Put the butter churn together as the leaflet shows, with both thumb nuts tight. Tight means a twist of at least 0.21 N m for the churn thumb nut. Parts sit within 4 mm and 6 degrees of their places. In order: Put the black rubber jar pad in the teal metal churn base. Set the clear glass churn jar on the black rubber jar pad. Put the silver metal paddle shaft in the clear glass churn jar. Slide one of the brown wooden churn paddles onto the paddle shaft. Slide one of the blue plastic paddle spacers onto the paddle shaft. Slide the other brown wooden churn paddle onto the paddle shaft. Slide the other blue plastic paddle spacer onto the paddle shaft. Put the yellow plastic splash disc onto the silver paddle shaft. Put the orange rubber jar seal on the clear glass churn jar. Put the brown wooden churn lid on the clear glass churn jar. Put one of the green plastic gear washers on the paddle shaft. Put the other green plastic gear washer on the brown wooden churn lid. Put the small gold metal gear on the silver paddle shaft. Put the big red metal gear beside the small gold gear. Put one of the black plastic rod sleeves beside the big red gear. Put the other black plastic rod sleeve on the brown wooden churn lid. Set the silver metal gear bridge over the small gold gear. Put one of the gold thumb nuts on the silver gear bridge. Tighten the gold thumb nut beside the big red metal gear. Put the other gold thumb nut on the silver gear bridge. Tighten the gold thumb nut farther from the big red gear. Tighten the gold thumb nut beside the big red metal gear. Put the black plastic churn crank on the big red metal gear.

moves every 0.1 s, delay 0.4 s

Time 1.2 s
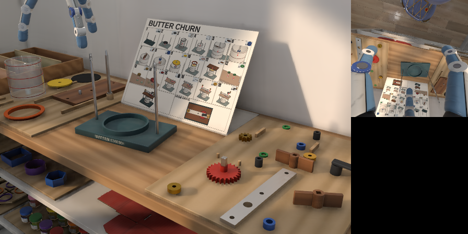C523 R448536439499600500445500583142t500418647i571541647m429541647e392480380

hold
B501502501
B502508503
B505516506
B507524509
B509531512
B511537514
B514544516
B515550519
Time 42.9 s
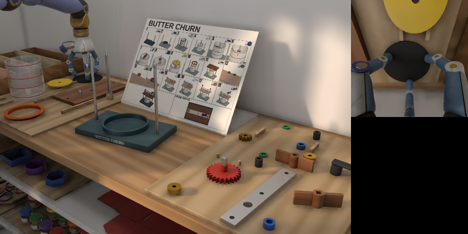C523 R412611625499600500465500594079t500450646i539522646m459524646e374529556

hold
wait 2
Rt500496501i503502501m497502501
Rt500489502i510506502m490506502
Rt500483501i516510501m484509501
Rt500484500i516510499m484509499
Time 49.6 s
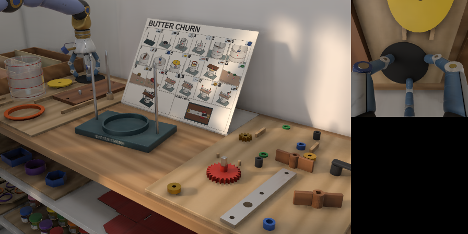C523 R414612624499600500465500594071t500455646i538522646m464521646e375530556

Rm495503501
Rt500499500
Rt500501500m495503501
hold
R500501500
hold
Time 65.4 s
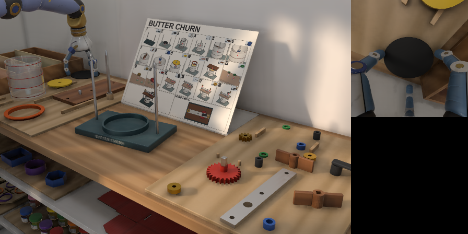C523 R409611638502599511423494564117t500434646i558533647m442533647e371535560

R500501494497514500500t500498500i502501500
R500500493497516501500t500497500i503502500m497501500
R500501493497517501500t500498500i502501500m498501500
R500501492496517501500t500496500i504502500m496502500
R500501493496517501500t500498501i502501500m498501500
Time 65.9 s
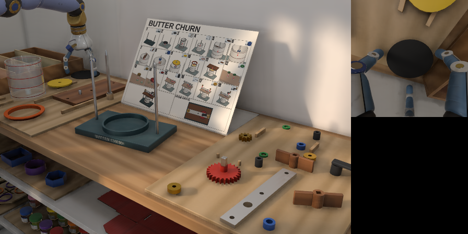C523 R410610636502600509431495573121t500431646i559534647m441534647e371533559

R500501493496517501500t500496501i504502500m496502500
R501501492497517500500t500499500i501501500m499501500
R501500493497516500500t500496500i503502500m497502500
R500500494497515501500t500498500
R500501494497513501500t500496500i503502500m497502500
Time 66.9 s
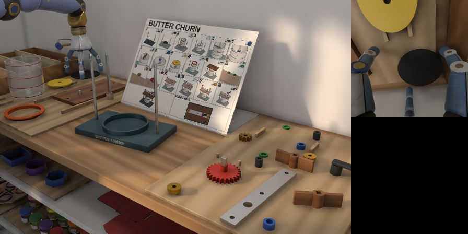C523 R409611628500600496486504599139t500422647i567539647m433539647e370537561

hold
R500500500
hold
hold
R500501500
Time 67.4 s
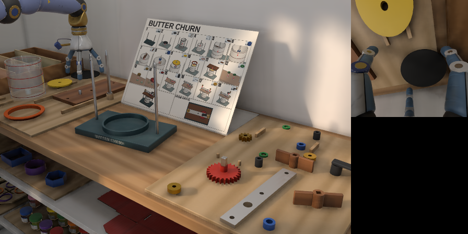C523 R409611627499600494494506600142t500420647i569540647m431540647e370539561

R500503501
R500505501
R500505500
R500504500
R500504500
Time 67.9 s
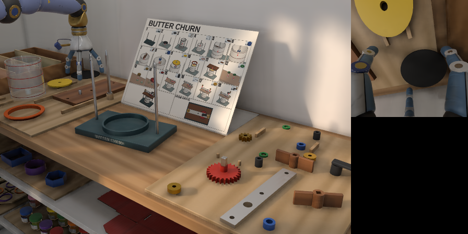C523 R409611627499600494494506600142t500420647i569540647m431540647e370539561

hold
hold
hold
Rt500505500i496498500m504497500
hold
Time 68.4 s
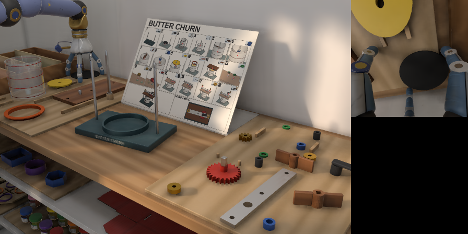C523 R409614627499600494494506600142t500420647i569540647m431540647e370541562

Rt500505500i496498500m504498500
Rt500503500m500501500
Ri501500500m499501500
Rt500502499i501500500
Rt500499500i497498501m503498501
Rt500505502i489494503m511493503
Rt500506502i487493503m513493503
R500500500t500504501i491495502m509495502
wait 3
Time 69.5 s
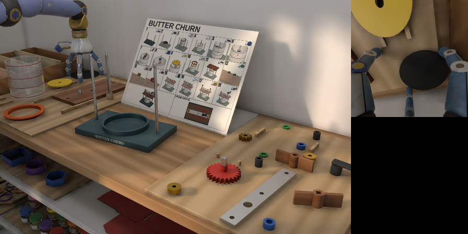C523 R409614627499600494494506600133t500427647i566538647m435538647e370541562

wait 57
R500499499
R500498499
R500496499
R499495499
R500495499t500501500i492497501m507498501
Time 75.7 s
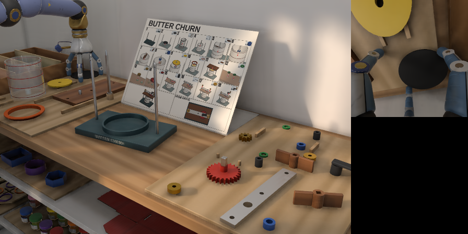C523 R409613628499600495494505600126t500432648i564535647m437535647e370541562

R500496499t500502500i494497501m506497501
R500496499t500504500i494497500m506497500
R500496499t500496498i506504498m494503498
R500497500
hold
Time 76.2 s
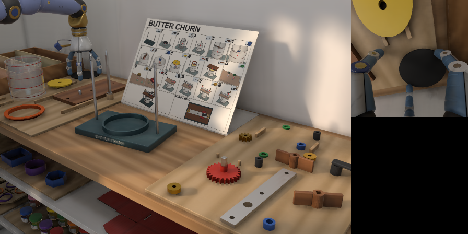C523 R409612627499600494494506600119t500432648i558533648m442533648e370539561

hold
hold
R500499499
R501499498 B500502500
R503500497 B500504500
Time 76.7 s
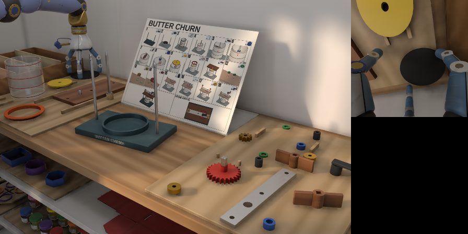C523 R409610627499600494494506600124t500429646i560535647m440535647e370538561

R504500496 B501506500
R506500495 B501508500
R507500494 B500509500
R508499492 B500510500
R509499491 B501512500
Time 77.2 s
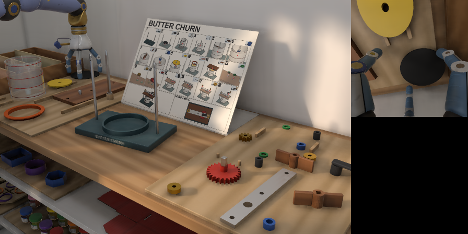C523 R409610627499600494494506600125t500429646i561535647m439535647e370537561

R510500491 B501514500
R511500491 B501515500
R511499489 B501515500
R511500489 B501515500
R512500489 B501516500
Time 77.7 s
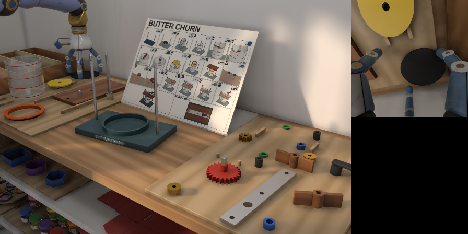C523 R409610627499600494494506600125t500429646i561535647m439535647e368533563

R512499490 B501516500
R511499490 B500516500
R511500489 B500515500
R510500490 B501514500
R510500491 B501514500
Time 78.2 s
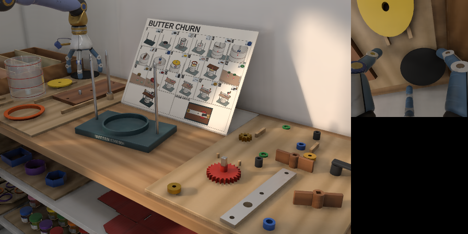C523 R410610627499600494494506600125t500429646i561535647m439535647e366530565

R509500492 B501513500
R507499493 B501511500
R508499494 B500509500
R507500495 B500507499
R504500496 B500505500
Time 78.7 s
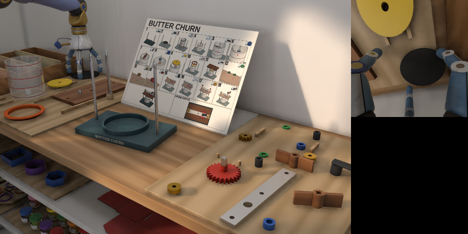C523 R409610627499600494494506600125t500429646i561535647m439535647e363528567

R502500497 B500504500
hold
R500499500
hold
hold
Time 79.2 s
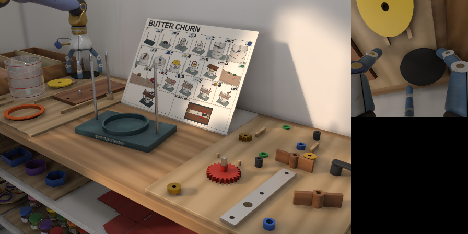C523 R409610627499600494494506600125t500429646i561535647m439535647e361528569

hold
R499500495500502500500t500503500i499499500m501500500
R498500489499505500500t500505500i498499500m502499500
R497500484499506500500t500505501i497498501m503499501
R498500484499506500500t500508501i491495502m509495502
R499501489500505500500t500501500i498499500m503499500
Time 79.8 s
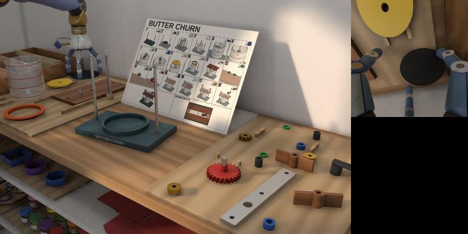C523 R409610627499600494495506600125t500429646i561535647m439535647e361528569

R499503495t500502501i493496501m506496501
R499504498t500497500i502501499m498501499
R500505499t500502500i495497500m504497500
R501504502t500498499i503502499m497502499
R501502504
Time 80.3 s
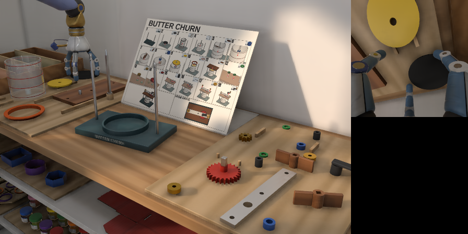C523 R408610620499600493504507600111t500437647i555532648m445532648e361520565

R501500505
R502500505i503502499
R502500506i501501500
R502499507
R501499506
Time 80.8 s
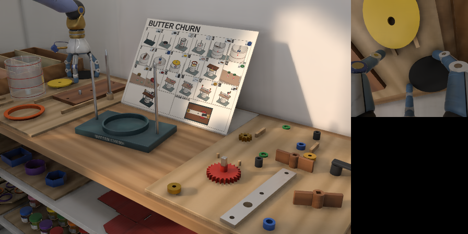C523 R408612620499600493505507600112t500435647i555532647m444532647e362521566

R501499504
R501496501
R501495500t500498500i501501500m498501500
R501496501
R500498503t500498500i502501500m498501500
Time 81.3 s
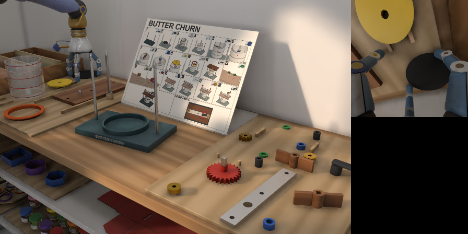C523 R409612624499600493504507600116t500434647i558533647m443533647e362526568

R500499506t500495500i505503500m495503500
R500500508t500498500i502501500m498501500
R501500510t500493500i506504500m494503500
R501500509t500498500i502501500m499501500
R500500506t500494500i506503500m494503500
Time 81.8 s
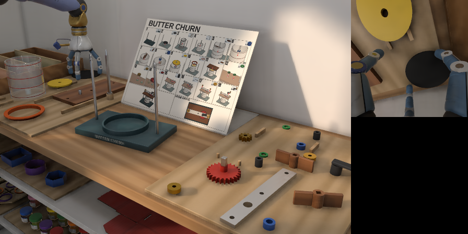C523 R410611625499600493505507600119t500432647i558534647m441534647e361526568

R500500504t500495500i504502500m496503500
hold
R500500501
hold
hold
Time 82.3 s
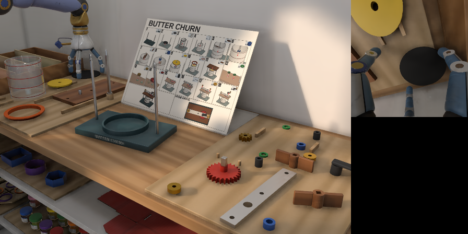C523 R410610629499600493505507600133t500425647i565537647m436537647e361534571

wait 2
R500500500499500500500t500501500m500499500
R499500500499499500500t500502500i499500500m501499500
R499500501499498500500t500505501i495498501m504497501
Rt500501500i499499500m501499500
R499501500500498500500t500503501i496497501m504498501
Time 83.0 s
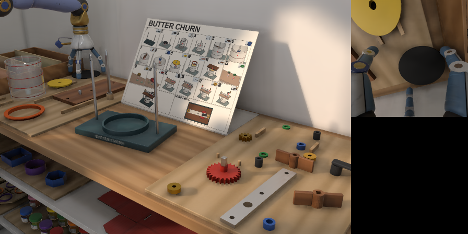C523 R410610630499600493505507600142t500421647i568539647m432540647e360535572

R499501500t500499499i502501499m499501499
R500502500
R500504500
R500505500t500499500
R500504500
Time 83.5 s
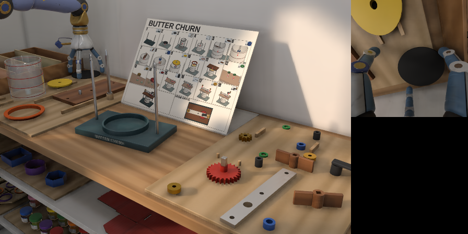C523 R410611630499600492502508600135t500424647i565538647m434538647e360537572

R500504500
R500504500
R500503500
hold
hold
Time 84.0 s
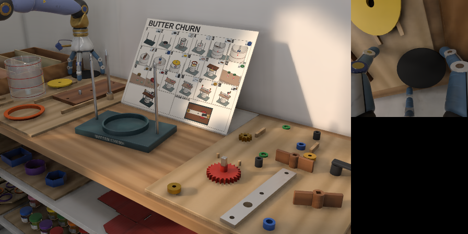C523 R409613630499600492501508600138t500423646i567539646m433539647e360538573

hold
R500501500
hold
hold
hold
Rt500506500i495497500m504497500
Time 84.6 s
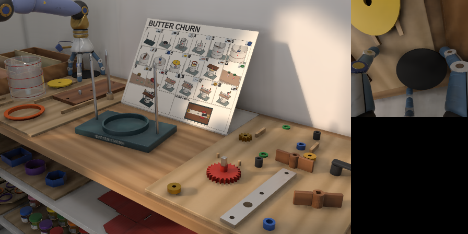C523 R410614630499600492501508600138t500423646i567539646m433539647e360539573

hold
Rm504497500
Rt500502500i501501500m500501500
Rt500501500
Rt500502500
Rt500499500i497499501m503499501
Rt500501501i492496502m508496502
Rt500504502i488494503m512494503
Rt500505501
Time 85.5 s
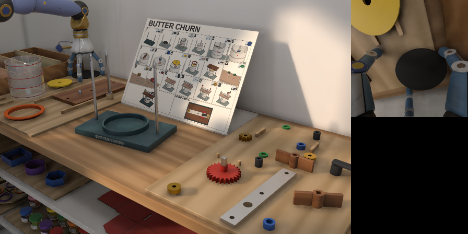C523 R409614630499600492501508600132t500429647i566537646m434537646e360540573

hold
Rm510496502
Ri489497502
hold
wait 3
Ri490497502
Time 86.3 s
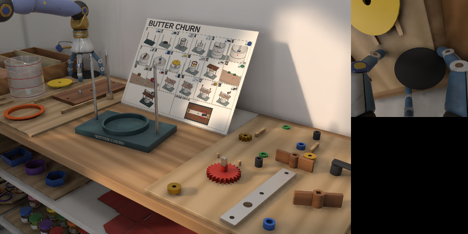C523 R409614630499600492501508600124t500435648i564534647m436534647e360540573

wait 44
R500497499
R500494499
R500492499
R500492499
R500492499
R500492499
R500492499
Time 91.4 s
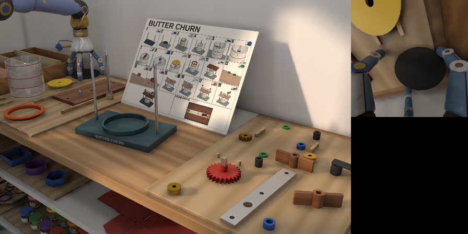C523 R410613630499600492501508600123t500435648i564533647m436533647e360538573

R500493499
hold
hold
hold
hold
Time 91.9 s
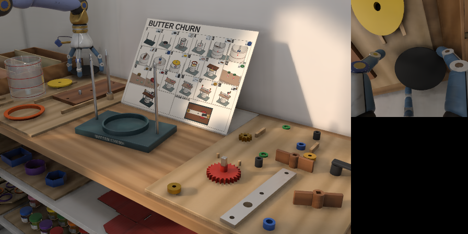C523 R410609629499600492501508600123t500435648i564533647m436533647e360535572

R500499500
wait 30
R498495498
R496491496
R495486493
R494483492
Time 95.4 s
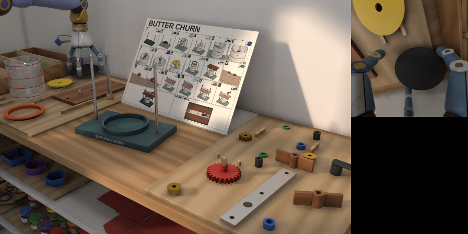C523 R410608629499600492501508600123t500435648i564533647m436533647e360534572

R493479490
R492475487
R492473484
R494471481
R496472478499500501500
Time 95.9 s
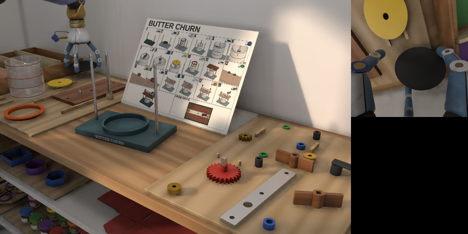C523 R407603627499600492501508600123t500435648i564533647m436533647e359524569

R498473476
R499474475
R500475474
R500475474
R501474474
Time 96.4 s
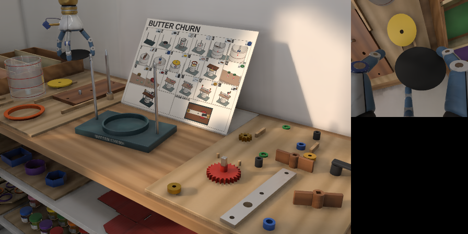C523 R404589618499600492501508600123t500435648i564533647m436533647e356505561

R500473474
R500474474
R500475474
R500477473
R500479471
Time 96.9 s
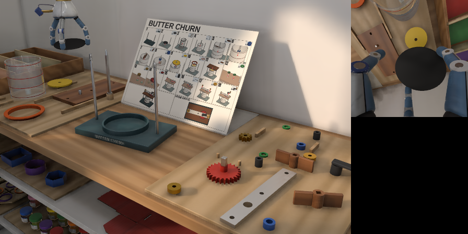C523 R403575604499600492501508600123t500435648i564533647m436533647e353491550

R499482470
R498486469
R498489469
R498492468
R497494466
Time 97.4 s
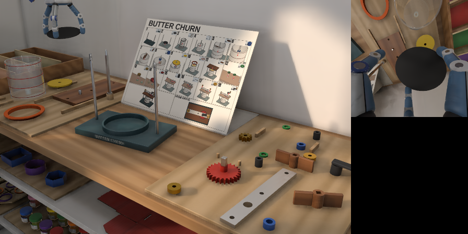C523 R403562589499600492501508600123t500435648i564533647m436533647e347481539

R497496465
R497497465
R497497468
R497498472
R498498477
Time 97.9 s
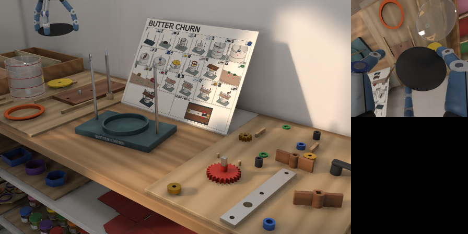C523 R401557571499600492501508600123t500435648i564533647m436533647e340473529

R499498482
R499499486
R499499490
hold
hold
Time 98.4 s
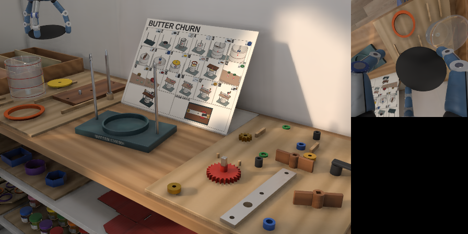C523 R399556555499600492501508600123t500435648i564533647m436533647e333469521

hold
hold
hold
hold
B500498500
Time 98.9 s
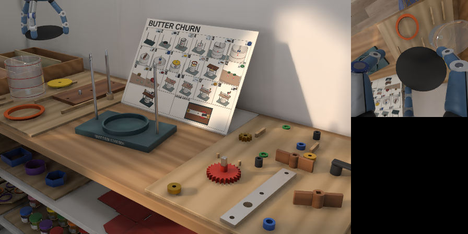C523 R399555551499600492501508600123t500435648i564533647m436533647e331468520

B500496500
B500494500
B500493500
B500492500
B500492500
B499491500
B499490500
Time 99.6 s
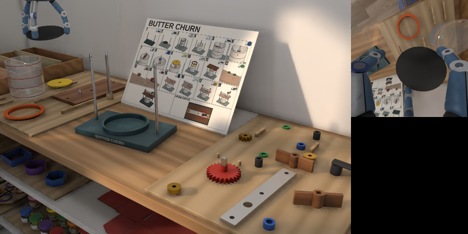C523 R400555550499600492501508600123t500435648i564533647m436533647e332468519

B500490500
B500490500
B500490500
B500490500
B500491500
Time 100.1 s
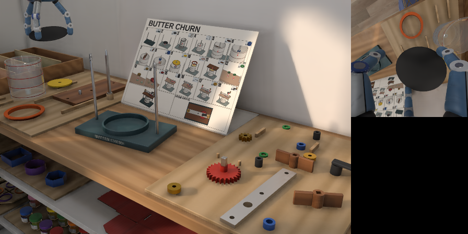C523 R403555546499600492501508600123t500435648i564533647m436533647e336468515

B500493500
B500494500
B500495500
B500496500
hold
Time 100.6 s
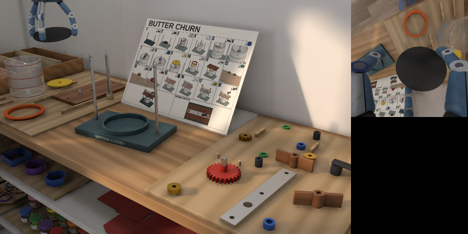C523 R408555543499600492501508600123t500435648i564533647m436533647e340468512

B499497500
B499490500
B500480500
B500471500
B499463500
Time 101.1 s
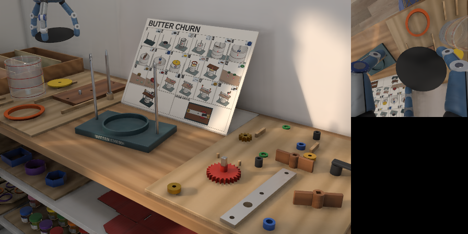C523 R409555542499600492501508600123t500435648i564533647m436533647e342468511

B499456500
B499452500
B499451501
B499452501
B499456500
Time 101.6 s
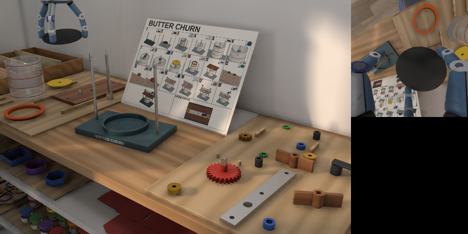C523 R418555533499600491501509600123t500435648i564533647m436533647e351468502

B499462500
B499470500
B499480500
B499490500
hold
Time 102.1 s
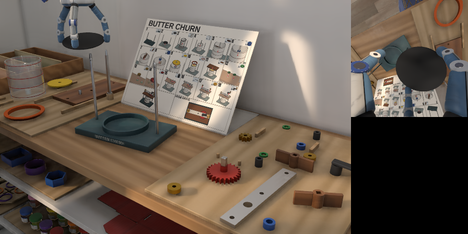C523 R436555518499600492501508600123t500435648i564533647m436533647e370468485

hold
hold
hold
hold
hold
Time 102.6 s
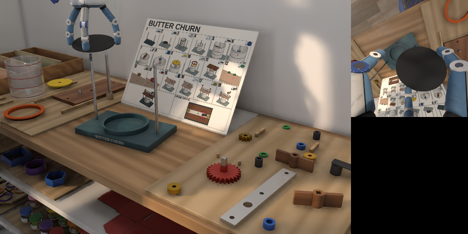C523 R445555510499600492501508600123t500435648i564533647m436533647e377468479

hold
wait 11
R503499497
R507499494
R512499490
R515499488
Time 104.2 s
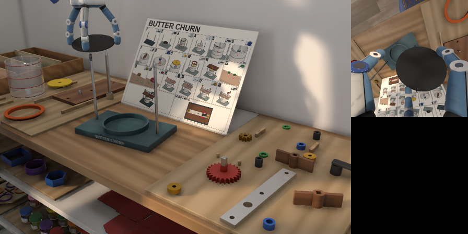C523 R444555510499600492501508600123t500435648i564533647m436533647e377468479

R518499485
R522499483
R525499481
R525499480
R522504482
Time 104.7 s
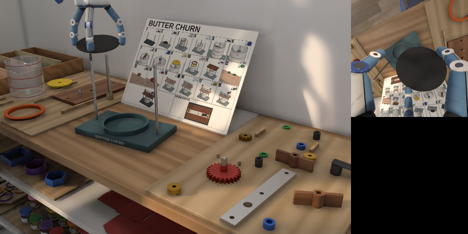C523 R449555506499600492501508600123t500435648i564533647m436533647e379469479

R518510485
R512519492
R505527497
R501532499
R500533500
